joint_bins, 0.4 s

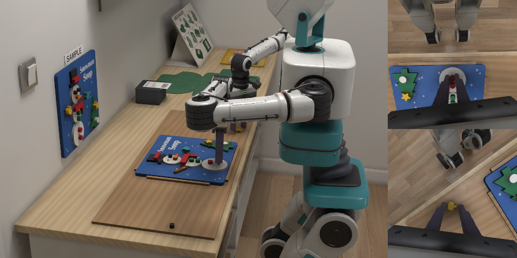R joints 82 79 -96 137 79 -82 -75, 299 -300 834, 0 0 -100, 72 69 0, 41. L joints 87 20 -94 117 85 -87 -78, 332 29 855, 0 0 -100, -8 100 0, 17. Torso joints 329. Base. Camera 132 1714 1701, 15 -90 -40, -98 -17 1

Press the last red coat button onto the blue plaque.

123 126 125 126 122 133 129 82 125 128 125 127 124 130 127 17 128 128 128 128
